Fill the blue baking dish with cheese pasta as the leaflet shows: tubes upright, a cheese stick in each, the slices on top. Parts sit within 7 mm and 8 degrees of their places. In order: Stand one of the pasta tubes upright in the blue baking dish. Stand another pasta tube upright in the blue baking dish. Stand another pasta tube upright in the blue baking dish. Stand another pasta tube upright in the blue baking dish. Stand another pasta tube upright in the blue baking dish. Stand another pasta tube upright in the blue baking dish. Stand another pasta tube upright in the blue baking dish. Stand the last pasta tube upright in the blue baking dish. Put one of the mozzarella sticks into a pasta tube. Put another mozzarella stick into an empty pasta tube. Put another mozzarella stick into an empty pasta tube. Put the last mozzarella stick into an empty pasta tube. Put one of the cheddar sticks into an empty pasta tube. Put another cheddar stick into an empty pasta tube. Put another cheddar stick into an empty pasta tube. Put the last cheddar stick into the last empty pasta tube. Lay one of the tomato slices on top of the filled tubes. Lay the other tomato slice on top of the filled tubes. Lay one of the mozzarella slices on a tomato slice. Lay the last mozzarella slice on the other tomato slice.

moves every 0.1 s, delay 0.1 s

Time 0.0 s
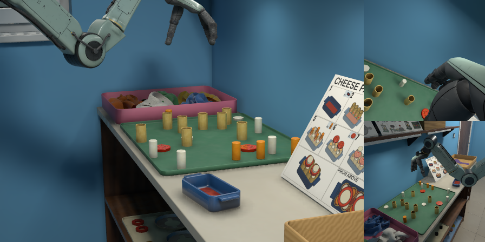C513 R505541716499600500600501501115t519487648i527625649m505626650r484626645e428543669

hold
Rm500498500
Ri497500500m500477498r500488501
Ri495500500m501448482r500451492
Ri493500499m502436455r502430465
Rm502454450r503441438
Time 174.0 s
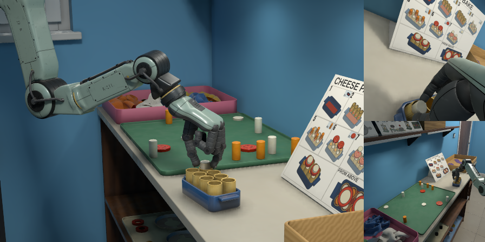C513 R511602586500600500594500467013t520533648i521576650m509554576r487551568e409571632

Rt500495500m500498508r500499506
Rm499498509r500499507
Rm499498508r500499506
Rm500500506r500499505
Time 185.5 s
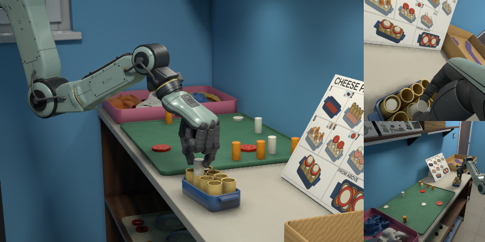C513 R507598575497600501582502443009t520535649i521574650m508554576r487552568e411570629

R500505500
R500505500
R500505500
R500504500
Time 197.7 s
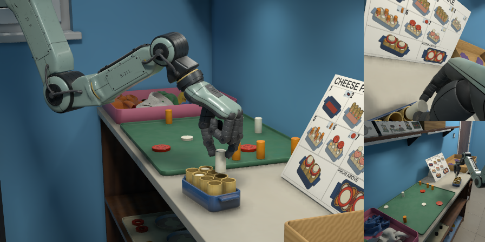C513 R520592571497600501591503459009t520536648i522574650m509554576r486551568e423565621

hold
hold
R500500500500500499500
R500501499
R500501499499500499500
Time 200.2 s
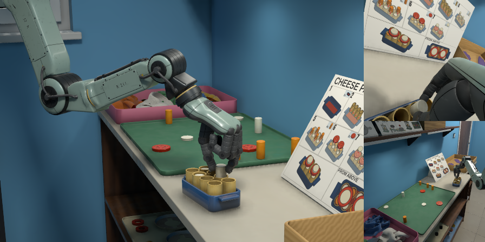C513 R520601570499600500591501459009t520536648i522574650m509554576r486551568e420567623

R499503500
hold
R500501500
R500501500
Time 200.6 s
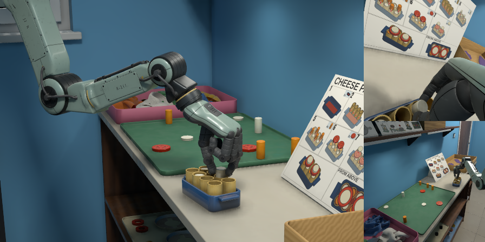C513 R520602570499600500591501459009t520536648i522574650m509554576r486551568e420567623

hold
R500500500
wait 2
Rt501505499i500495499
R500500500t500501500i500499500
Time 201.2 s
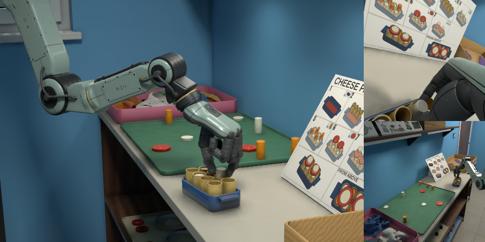C513 R520603570499600500591501459009t520536648i522574650m509554576r486551568e420567623

Rt500499500i500501500
Rt500499500
Rt500499500i500501500
Rt500499500
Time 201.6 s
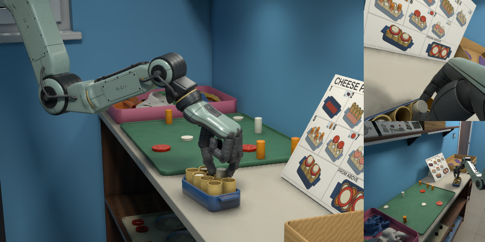C513 R520603570499600500591501459012t520534649i521576650m509554576r486551568e420567623

Rt500495500i499505500m500500501r500500501
Rt500493500i499508500m500501504r500498505
Rt500495500m500498508r501499506
Ri499504500m499500507r501499506
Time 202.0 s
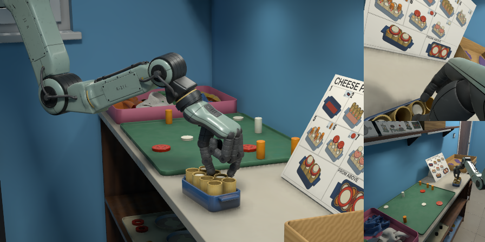C513 R520603570499600500591501459019t520530649i521580650m509554577r486551569e420567623

Rm499500507r500499506
Rm500500506r500498505
Rm500499505r500499504
Rm500500502
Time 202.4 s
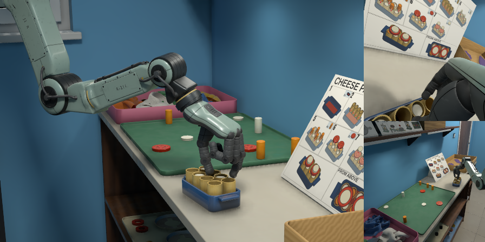C513 R520603570499600500591501459023t520527649i520585650m508553587r486549578e420567623

Rm500500501
hold
hold
R500494500
R500489500
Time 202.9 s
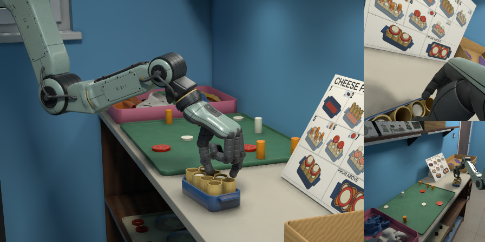C513 R520603570499600500591501459022t519527649i520585650m508553589r487548579e420567623

R501487504
R503489512500499500500
R507493523500497500500
R510498533500496500500
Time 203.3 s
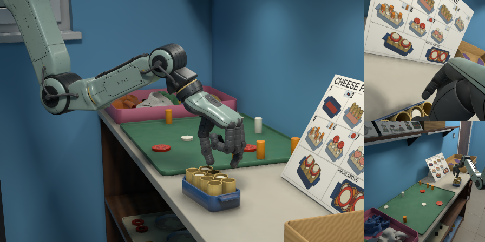C513 R521597574499600500592500460022t519527649i520585650m508553589r487548579e420567623

R512499539500496500500
R512500542500496500500
R512501541500495500500
R513501540501495500500
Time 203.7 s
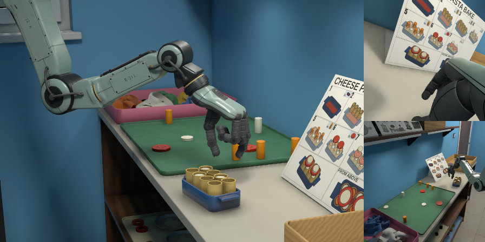C513 R525597592499600499594500466022t520527649i520585650m508553589r487548579e420568629

R513501540501496500500
R512501539500496500500
R511500540500495500500
R510499540501495500500
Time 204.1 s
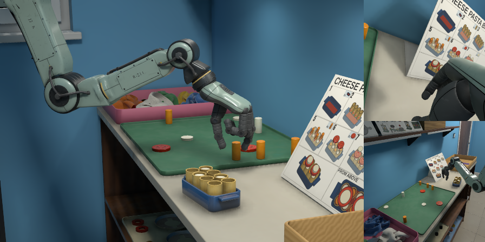C513 R531598609499600499596501473022t520527649i520585650m508553589r487548579e421568633

R511499540501496500500
R513500541501496500500
R514499542501495500500
R513499542500495500500
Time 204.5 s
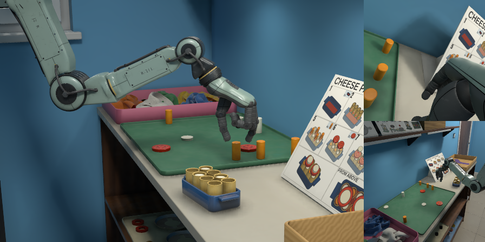C513 R535597628499600500598501479022t520527649i520585650m508553589r487548579e423567638

R512500542500496500500
R511500542501496499500
R512500541501495499500
R512501540500495500500
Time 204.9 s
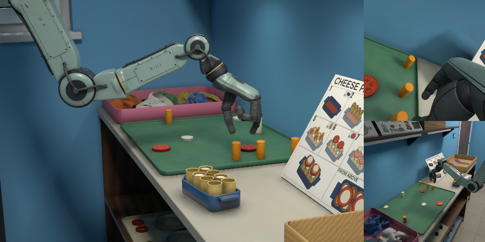C513 R540597647499600500599501486022t520527649i520585650m508553589r487548579e427566643

R512500540500496500500
R512499540501496499500
R512498540501495499500
R512497540501495500500
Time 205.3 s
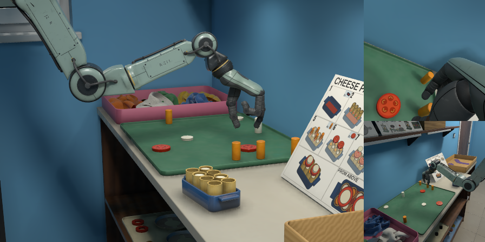C513 R546597665499600499600501493022t520527649i520585650m508553589r487548579e432564649

R512498541500496500500
R512500541500496500500
R512500541501495500500
R512499540501495499500
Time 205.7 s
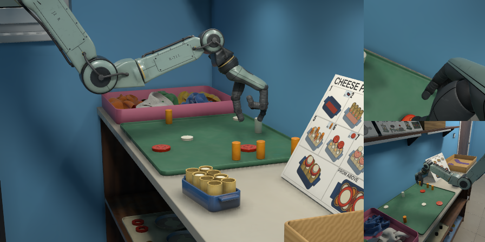C513 R551597684499600499600501500022t520527649i520585650m508553589r487548579e439559656

R512499539501496499500
R511499538500496499500
R511499540500495500500
R512500541501496500500
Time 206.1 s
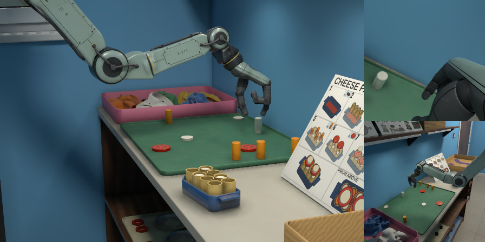C513 R555597702499600499600501507022t520527649i520585650m508553589r487548579e446554663

R511500538501496499500
R509500534500496499500
R508500529500497499500
R507500524501498499500
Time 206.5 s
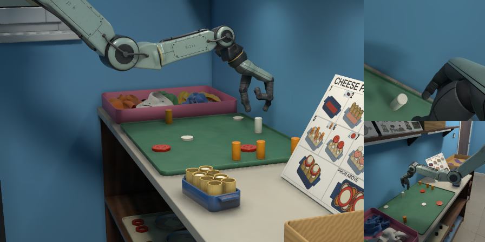C513 R560597718499600499599501513022t520527649i520585650m508553589r487548579e452546672

R506504517501498500500
R504507511
R502508505
R500508501
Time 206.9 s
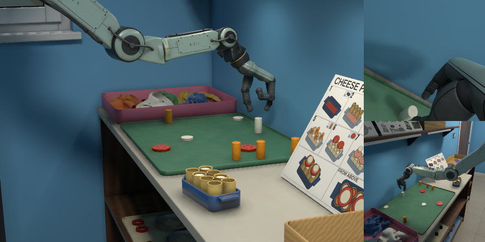C513 R562599725499600499599501515022t520527649i520585650m508553589r487548579e456540676

hold
hold
hold
hold
R500505500
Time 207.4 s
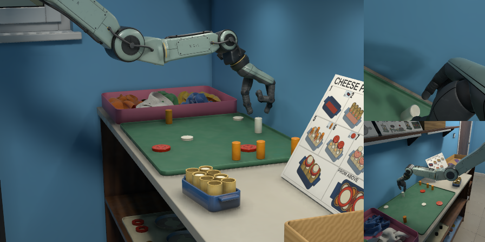C513 R562601725499600500599501515022t520527649i520585650m508553589r487548579e456540677

R500509500
R500510500
R501509500
R500510500
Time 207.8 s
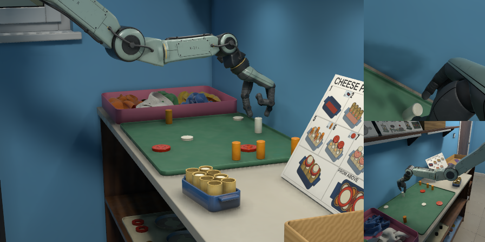C513 R562604725499600500599501515022t520527649i520585650m508553589r487548579e457540677

R500509501
R500508501
R500505500
hold
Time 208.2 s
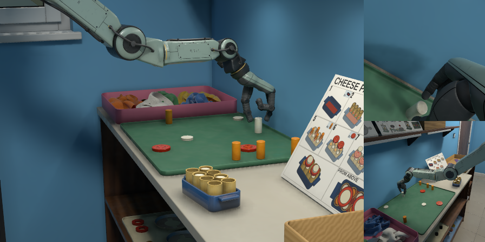C513 R562608726499600500599501515022t520527649i520585650m508553589r487548579e457539677

hold
R500500500
hold
Rt500502500i500497500
Rt500505500i501494500
Rt500505500i501493500
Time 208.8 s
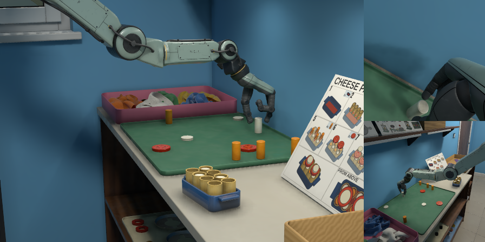C513 R562609726499600500599501515022t520528649i520584650m508553589r487548579e457539677

Rt500504500i501493500
Rt500504500i501494500
Rt500504500i501494500
Rt500504500i501494500
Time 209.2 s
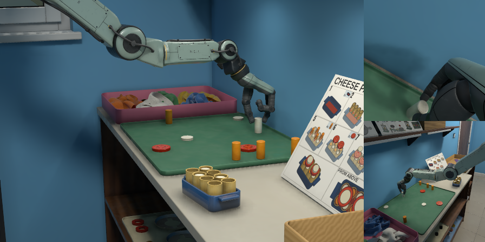C513 R562609726499600500599501515012t520533649i521576651m508553589r487548579e457539677

Rt500502499i500496498
Rt500506498i500493497m500500498r500500498
Rt501511497i501490496m500500496r500500496
hold
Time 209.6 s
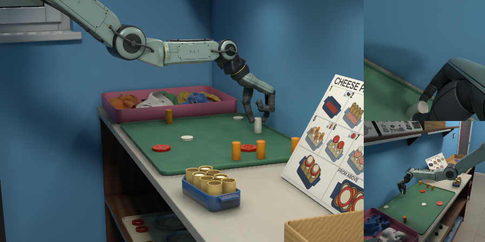C513 R562609726499600500599501515011t519533649i521573650m508553589r487548579e457539677

Rm500500496r500500496
Rm500500496r500500497
Rm500500496r500500497
Rm500500496r500501497
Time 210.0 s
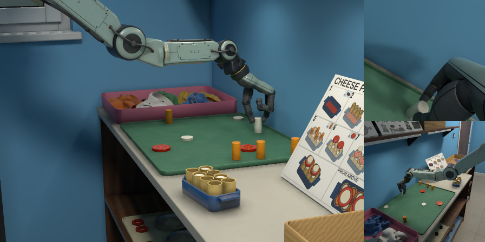C513 R562609726499600500599501515010t519534648i521573650m508553584r487549574e457539677

R500499500
R500494500m500500496r500501497
R499487500
R500480500m500501497r500501497
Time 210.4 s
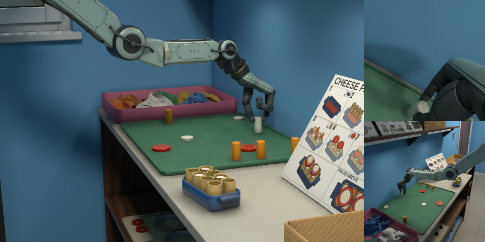C513 R562608726499600500599501515010t519534648i521573650m508553579r487550571e457539677

R500474499
R500469497
R499469494m500500499r500501499
R496475486500501500500
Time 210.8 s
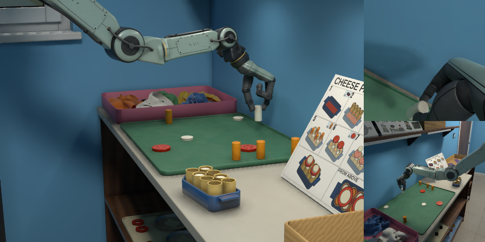C513 R562596725500600500599500515010t519534648i521573650m508554576r487551568e456541676

R492482475500502500500
R489491466500503501500
R488498460500503501500
R487501457499503501500
